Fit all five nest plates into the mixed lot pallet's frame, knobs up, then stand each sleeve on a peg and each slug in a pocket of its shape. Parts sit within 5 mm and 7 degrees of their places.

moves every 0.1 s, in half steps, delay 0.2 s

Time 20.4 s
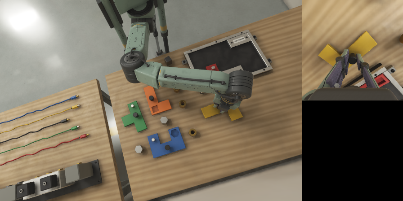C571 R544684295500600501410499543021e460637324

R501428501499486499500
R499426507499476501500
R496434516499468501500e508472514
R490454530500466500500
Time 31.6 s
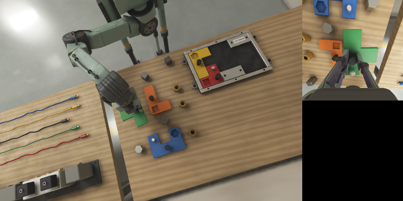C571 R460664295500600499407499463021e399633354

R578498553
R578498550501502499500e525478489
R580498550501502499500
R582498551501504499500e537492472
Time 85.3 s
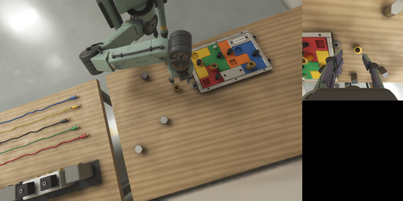C571 R500675320500600500404500470056e415642335

R494546500
R499530501
R500514500
hold
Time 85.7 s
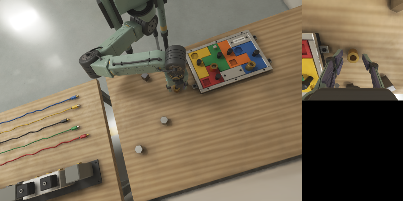C571 R498686320500600500404499470056e412647335

R500500500
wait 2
R500500500500500500460
R500500500500500500460
R500500500500500500460
R500500500500500500460
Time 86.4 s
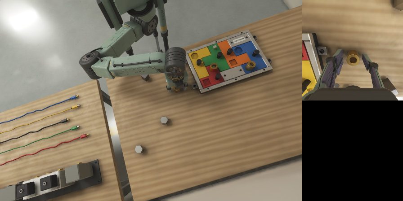C571 R498686320500600500404499470052e412647335

R500500500500500500462
hold
hold
hold
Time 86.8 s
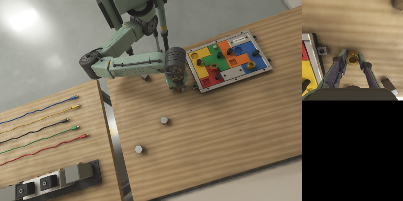C571 R498686320500600500404499470032e412647335

hold
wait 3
R499486499
R497468500
R499440501e507466507
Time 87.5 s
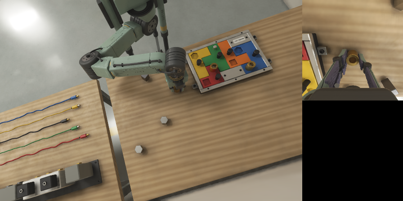C571 R498685320499600500404499470031e412647335

R504420504
R516418518
R531428534
R548452545e542454497
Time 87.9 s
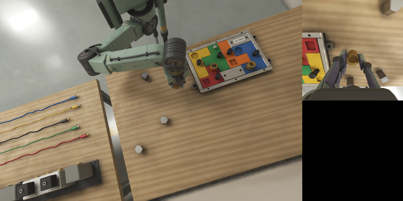C571 R499671321500600500404500471031e415639336

R561476555
R566496564
R568502571
R562500571
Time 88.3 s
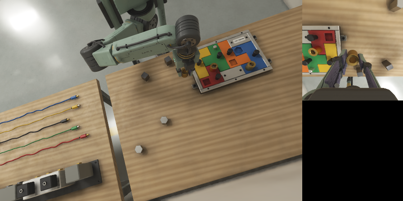C571 R513664335499600499404499471031e426630335

R563498569e567492479
R568500571
R571504568e583502479
R568502565e588508480
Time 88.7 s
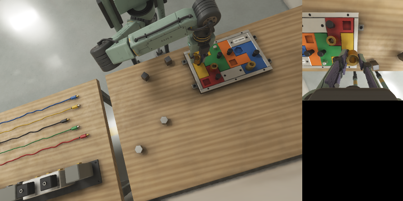C571 R527665350499600499404499471031e440627332

R566502561
R565502562e591508489
R561506561
R544524544
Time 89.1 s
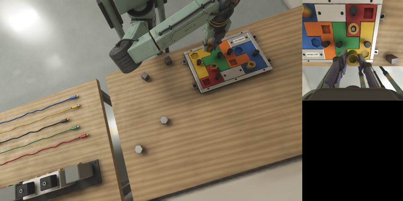C571 R542665364499600500404499470031e460627329

R523538526
R507538510
R500526500
R499512499
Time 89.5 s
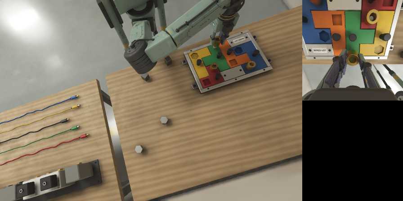C571 R546672369499600500404499471031e468629328

hold
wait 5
R499500499
R499502499
R499506499
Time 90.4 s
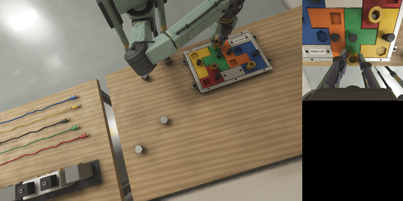C571 R546673368500600500404499470031e468630328

R499510499
R499512499
R500510500
R500506500
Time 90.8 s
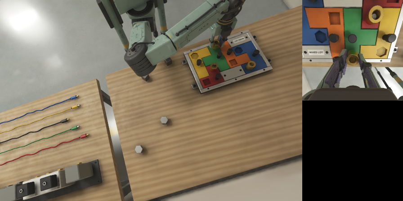C571 R546676368499600500404499470031e467631327

hold
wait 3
R500500500
R500502500
R499506501
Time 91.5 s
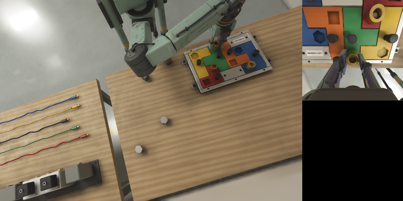C571 R546676368499600500404499470031e467631327

R499510501
R500512500
R500512500
R499506501
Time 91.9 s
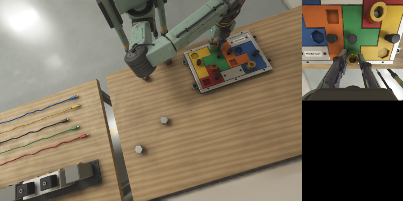C571 R546678368500600500404499471031e467632326

hold
hold
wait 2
R500500500500500500523
hold
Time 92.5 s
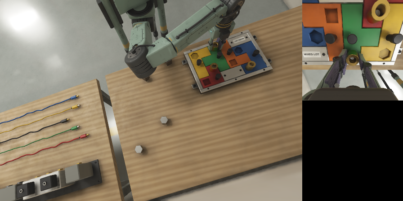C571 R545679368500600500404500470031e467633326

hold
hold
hold
hold
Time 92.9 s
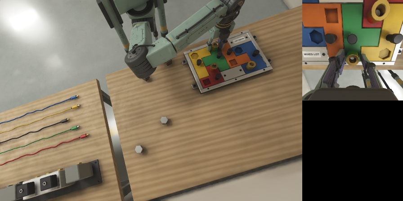C571 R545679368500600500404500470055e467633326

hold
hold
R499486499
R497468497
R489446497500498500500
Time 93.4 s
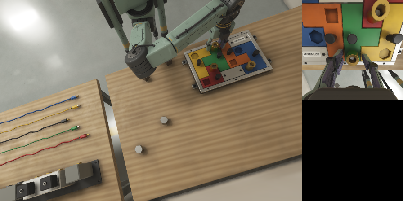C571 R545678368500600500404499470055e467632326

R476436496500496500500
R451454490500494500500
R425480484500492500500
R410498483500490500500
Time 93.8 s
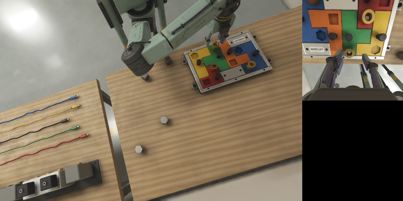C571 R540667367500600500405500468055e462630327

R404502483500488500500e411530496
R401504483500488503500
R405504481500488503500e405522512
R407502483500488503500e392510528
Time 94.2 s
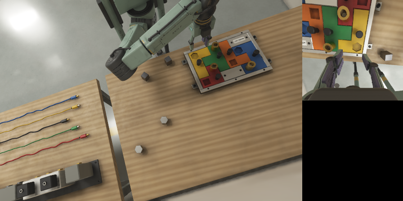C571 R520667363501600500408501461055e443637326

R404502486500490503500e383502544
R404508486500490503500e382504555
R411518484501490501500e384500568
R434540487501492501500e407508559
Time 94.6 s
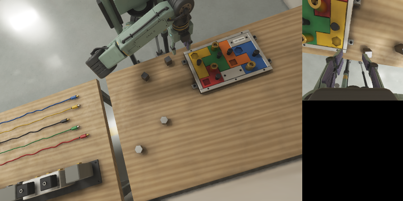C571 R499668360500600499412500453055e419639334

R456562490e431512549
R479568493e456506535
R490560496
R496544499
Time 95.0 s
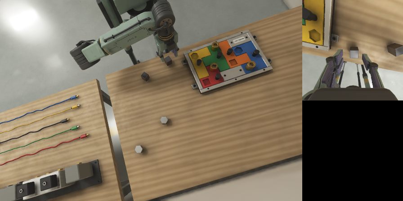C571 R489679357500600500413500450055e403641345

R500528500
R500514500
hold
hold
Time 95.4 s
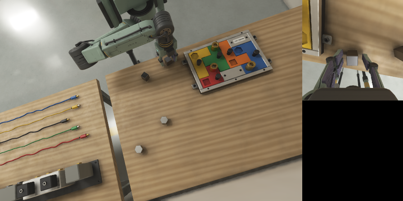C571 R489686357500600500413500450055e401643345

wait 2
R500500500500500500460
R500500500500500500460
R500500500500500500460
R500500500500500500460
R500500500500500500460
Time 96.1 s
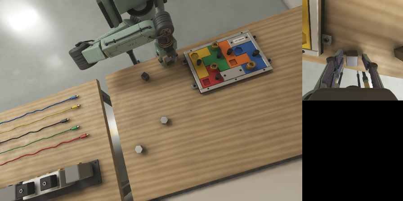C571 R489686357500600500413500450045e401643345

hold
hold
hold
hold
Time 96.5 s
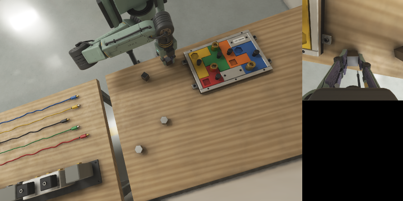C571 R489686357500600500413500450028e401643345

hold
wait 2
R501484499
R501464499
R500440497e506470508
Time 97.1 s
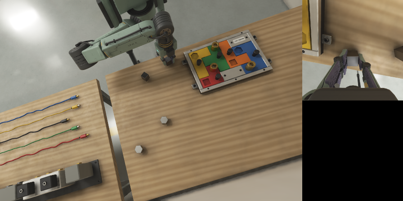C571 R489685357500600500413500450028e402643345

R503420497
R524420496500504500500
R551432494500506500500
R576462495500506500500
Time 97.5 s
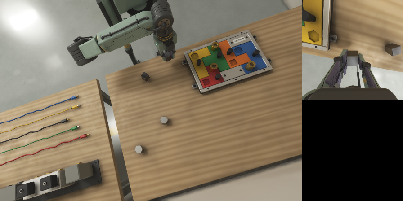C571 R491670356500600500413500451028e405635346

R591484492500508500500e591468458
R596494489500508500500e598484451
R593498486499508499500e601502448
R595498485497510497500e599502455
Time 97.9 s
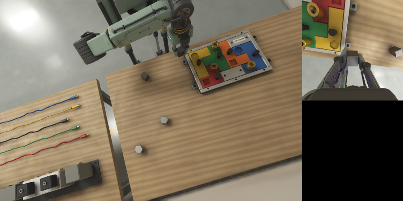C571 R511664354499600500410499457028e423627338

R600500485499510499500e605512458
R600500488499510499500
R598500490499510499500e595498485
R595498490499508499500e596514480
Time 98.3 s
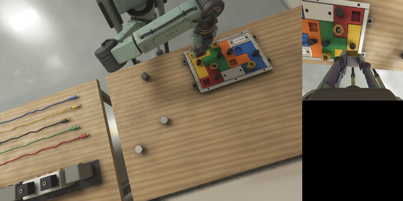C571 R530664352499600500407499463028e446627330

R596500489500508497500
R595502488500508497500
R593502489499508499500
R585516489
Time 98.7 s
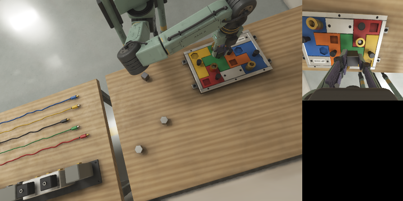C571 R550664349499600501405499468028e466628328

R571534489499502499500
R544550490
R517554494
R501544499
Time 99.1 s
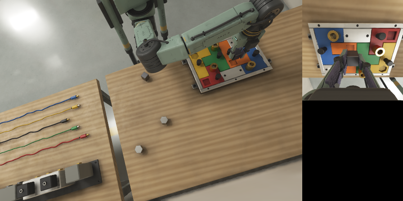C571 R565672347499600500404499471028e480631329

R499526499
R500512500e496500499
R500504500
hold
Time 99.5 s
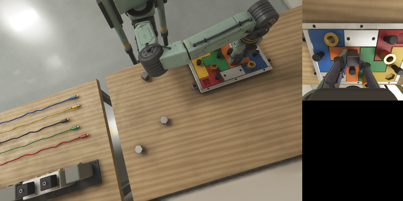C571 R565677347499600500404499471028e479634327

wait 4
R499498501
R500500503
R500502503
R501504501
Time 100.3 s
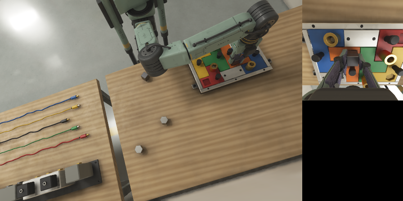C571 R565678347499600500404499471028e479634327

R500506500
R500508500
hold
hold
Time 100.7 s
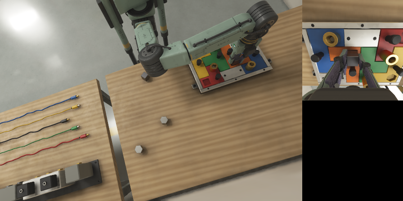C571 R565679348499600500404499471028e479634327

hold
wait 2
R499500501
R499502501
R499504501
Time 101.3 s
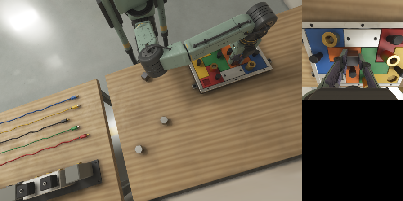C571 R565680348499600500404499471028e479635327

hold
R500502500
R500500500
hold
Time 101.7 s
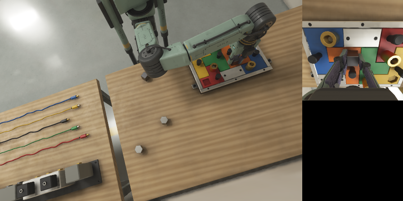C571 R565681348499600500404499471028e479635327

hold
hold
R500500500500502500524
hold
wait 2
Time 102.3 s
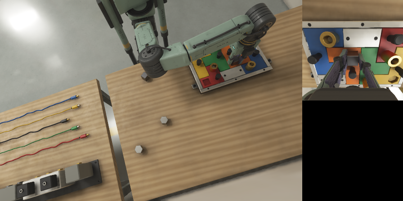C571 R565681348499600500404499471036e479635327

hold
hold
hold
hold
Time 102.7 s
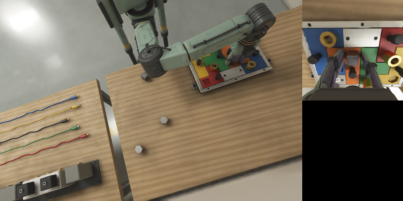C571 R565681348499600500404499471052e479635327

R500484500
R497464500
R493440501500498500500
R484426501500496500500e490466516
R455446497500492500500
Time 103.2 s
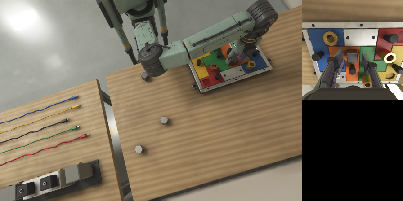C571 R564671348500600500404500470052e479632328

R422474493500488500500
R408494487500486500500
R407500488500486500500e412512488
R408502490501484501500
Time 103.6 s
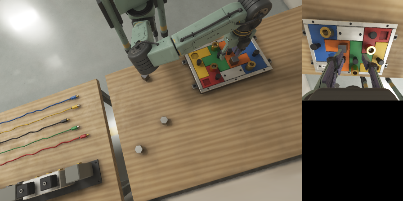C571 R548666346501600499407500462052e466631327

R407502491500482503500
R407502491500480503500
R402502493501480501500e412522505
R405500493501480501500e402502521
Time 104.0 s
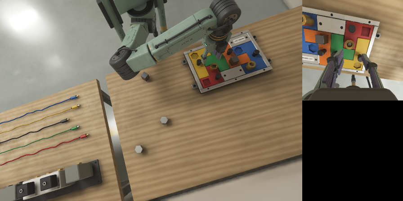C571 R528666344501600499413500450052e448635326

R404500491500480503500e402500529
R407500491500480503500e402498538
R407502488501480501500e405506541
R404500488501480501500e404504551
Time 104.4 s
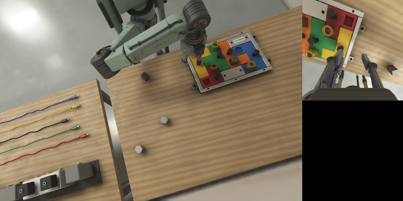C571 R511666343500600499421500439052e427636332

R402502487501480501500e404502562
R400500487500480503500e405502569
R402498490501482501500e412498579
R402498487501484501500e415492590
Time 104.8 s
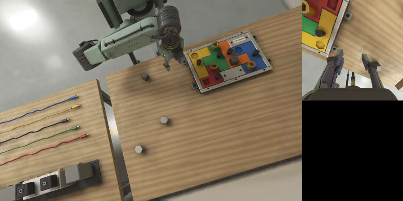C571 R490666340500600499430500428052e406638344

R402500487501486501500e425496595
R404506488499488501500e433504592
R411516493499490501500e442508589
R434540496e456510575
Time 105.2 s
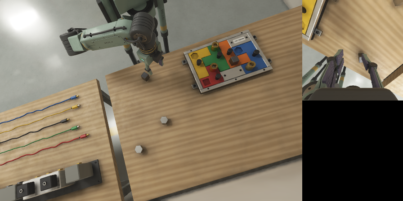C571 R467666337501600499439500421052e389638363

R459566498e469506562
R482572499
R494564500e487516513
R500548500
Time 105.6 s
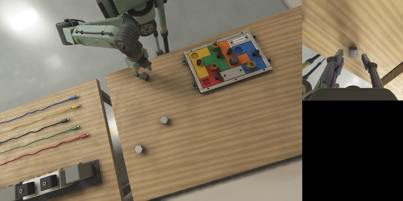C571 R459677337500600500440500420052e381640376

R500530500
R500514500
hold
hold
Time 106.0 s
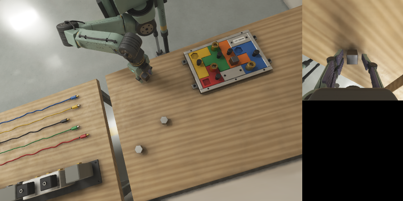C571 R459685337500600499440499420052e380643376

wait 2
R500500500500500500460
R500500500500500500460
R500500500500500500460
R500500500500500500460
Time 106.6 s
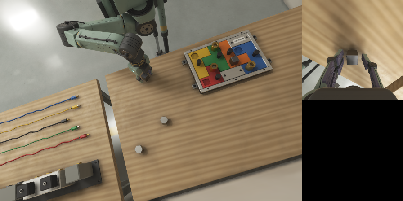C571 R459685337500600499440499420044e380643376

R500500500500500500465
hold
hold
hold
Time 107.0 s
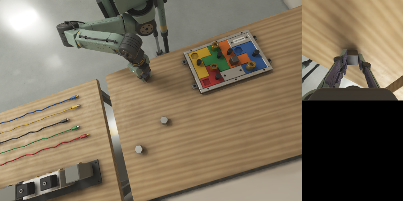C571 R459685337500600499440499420028e380643376

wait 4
R500486500
R499468499
R500442497500498500500e511472500
R506424497500494500500
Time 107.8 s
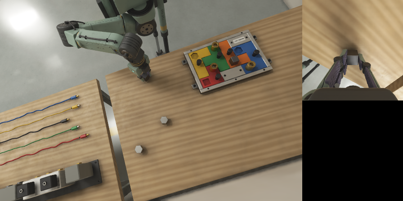C571 R459683337500600499440500420028e381642376

R528424494500486500500
R554438492500478500500e544456451
R578460487501472501500e557468424
R592480485500468500500
